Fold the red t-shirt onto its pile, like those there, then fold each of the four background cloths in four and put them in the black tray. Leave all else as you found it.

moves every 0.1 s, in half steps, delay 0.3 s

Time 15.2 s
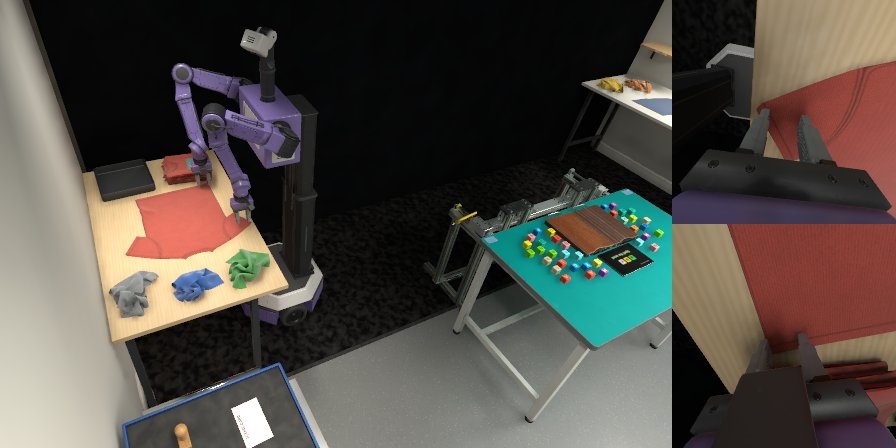C541 R360857714501600500411501455040e340724746 L420852649499600498410498456040e401718637

R498520498
L500514500
hold
hold
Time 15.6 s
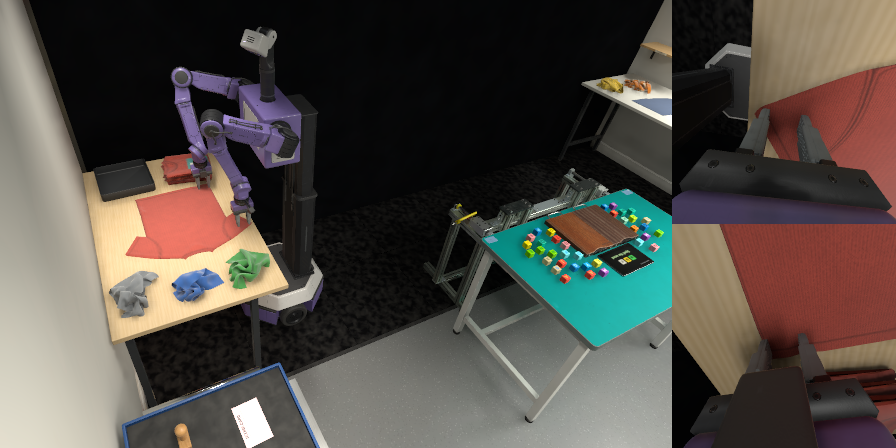C541 R360860714500600500411500455040e340727745 L420855649499600498410498456040e400722634

hold
hold
hold
hold
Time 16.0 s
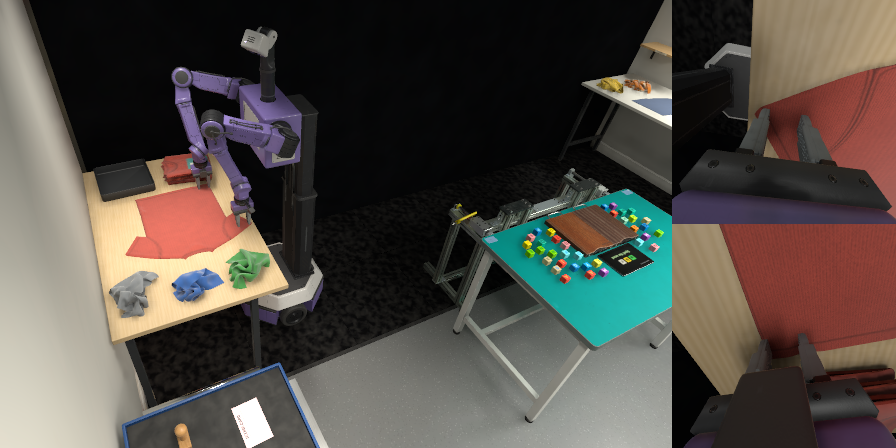C541 R360860714500600500411500455040e340728745 L420855649499600498410498456040e400722634

hold
hold
hold
hold
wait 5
